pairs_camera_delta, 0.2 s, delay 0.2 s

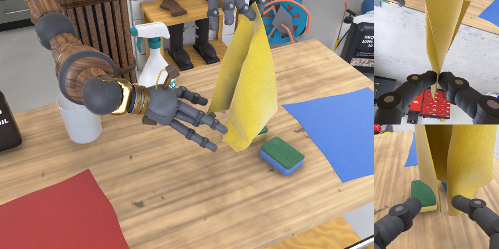R 40 -36 811, 88 9 47, 31 66 -69, 33, tips 0 -26 145, 23 99 132, 0 24 146, -23 103 129. L 120 -210 660, 30 93 21, 81 -37 46, 0, tips 0 11 146, 23 -78 145, 0 -6 148, -23 -78 145. Camera 706, 0 -72 -69

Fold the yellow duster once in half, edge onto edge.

R: position x=+15 y=-3 z=+7 rotation rx=+0.0 ry=+0.1 rz=+0.2 grip=+2 thumb thumb_x=+0 thumb_y=-1 thumb_z=+0 index index_x=+0 index_y=+3 index_z=-3 middle middle_x=+0 middle_y=+1 middle_z=+0 ring ring_x=+0 ring_y=+0 ring_z=+0 | L: position x=+0 y=+0 z=+0 grip=+1 thumb thumb_x=+0 thumb_y=-15 thumb_z=-7 index index_x=+0 index_y=-1 index_z=+0 middle middle_x=+0 middle_y=+24 middle_z=-13 ring ring_x=+0 ring_y=-1 ring_z=+0
